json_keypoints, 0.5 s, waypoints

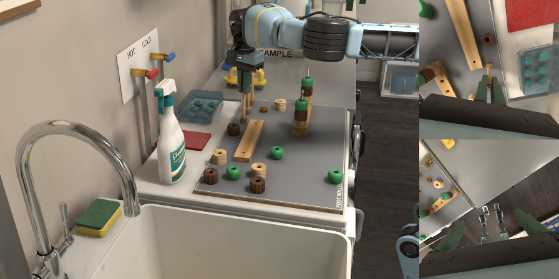R 428 -56 1173, 0 0 -100, 0 -100 0, 110. L 599 359 979, 1 0 -100, 99 -10 1, 9. Base. Camera -92 1441 1509, 53 -69 -48, -80 -59 -3
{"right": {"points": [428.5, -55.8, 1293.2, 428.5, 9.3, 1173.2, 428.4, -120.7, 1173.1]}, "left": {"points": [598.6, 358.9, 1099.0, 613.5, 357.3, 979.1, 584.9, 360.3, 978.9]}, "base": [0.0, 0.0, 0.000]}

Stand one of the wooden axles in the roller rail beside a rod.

{"right": {"points": [428.2, -56.0, 1293.2, 428.3, 9.1, 1173.3, 428.2, -120.9, 1173.2]}, "left": {"points": [554.5, 299.6, 1128.2, 567.0, 297.8, 1008.2, 542.3, 301.4, 1008.2]}, "base": [-0.2, 0.1, 0.000]}
